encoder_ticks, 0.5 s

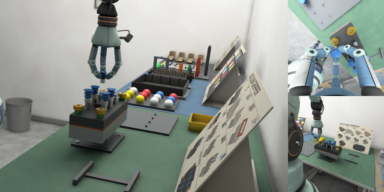R joints -9 9 121 -1 42 85, 376 64 187, 0 1 -100, 25 -97 -1, 15, tips 0 -16 145, 13 8 145, -13 7 145. Torso joints 275. Base. Camera 529 -1017 401, -2 97 -24, 99 4 10
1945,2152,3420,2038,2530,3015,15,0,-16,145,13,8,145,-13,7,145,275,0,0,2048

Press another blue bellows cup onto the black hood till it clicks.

2011,2160,3432,2040,2512,2994,0,0,0,136,-8,-6,131,7,-3,132,275,0,0,2048
